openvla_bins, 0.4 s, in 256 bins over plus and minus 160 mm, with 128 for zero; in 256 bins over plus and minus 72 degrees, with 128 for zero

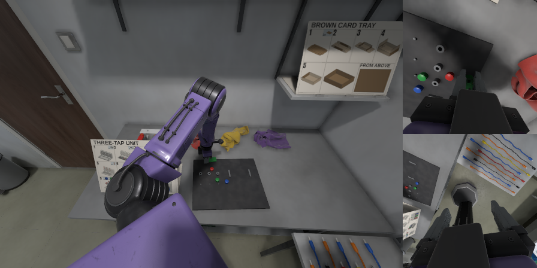R 371 208 203, 0 70 71, 60 57 -56, 94. L 27 155 875, 1 70 71, -16 -70 69, 20. Base. Head 53 45. Camera 783, 0 -70 -71

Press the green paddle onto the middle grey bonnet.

128 128 128 128 128 128 255 83 56 120 129 156 156 32 128 128 128 128 128
